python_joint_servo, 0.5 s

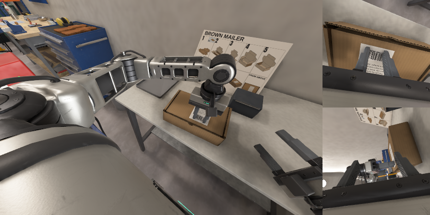R joints 70 76 -112 130 -96 -30 66, 396 -130 986, 64 77 0, 0 0 -100, 80. L joints 75 28 -77 106 79 -99 81, 405 73 935, 1 0 -100, -10 99 0, 30. Torso joints 412. Base. Head 36 48. Camera 104 46 1283, 54 39 -74, 59 -81 0
right.servo_j([1.221, 1.322, -1.953, 2.264, -1.670, -0.516, 1.148])
right.gripper.move(0.080)
left.servo_j([1.309, 0.484, -1.337, 1.849, 1.371, -1.736, 1.420])
left.gripper.move(0.030)
torso.move(0.412)
base.move(0.000, 0.000, 0.000)
head.move(0.628, 0.837)

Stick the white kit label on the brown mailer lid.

left.servo_j([1.321, 0.483, -1.326, 1.855, 1.389, -1.753, 1.426])
head.move(0.631, 0.836)
